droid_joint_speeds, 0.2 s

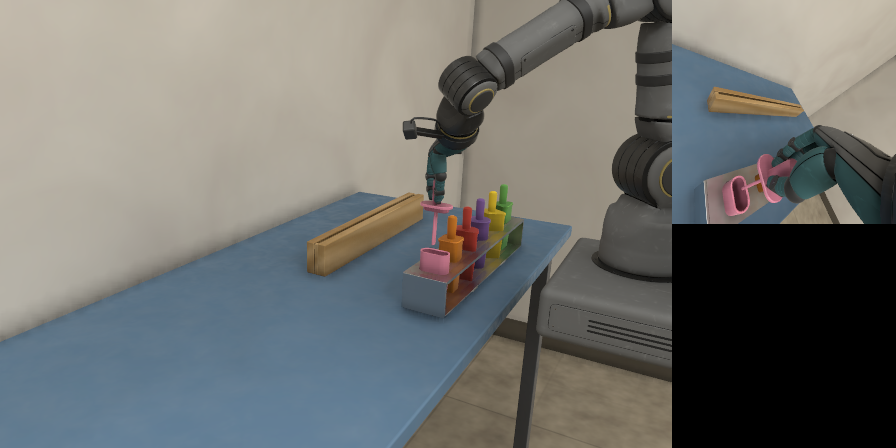R joints -39 1 4 120 -40 72 118, 366 133 200, 2 -1 -100, 52 -85 1, 9, tips 13 28 104, 20 49 105, 5 50 105. Torso joints 586. Base. Camera 6 1024 452, 51 -81 -30, -85 -53 1

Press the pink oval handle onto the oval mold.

[0.00, 0.00, 0.00, 0.00, 0.00, 0.00, 0.00, 1.00, 0.000, 0.000, 0.000, 0.000, 0.000, 0.000, 0.000, 0.000, 0.000, 0.000, 0.000, 0.000, 0.00]
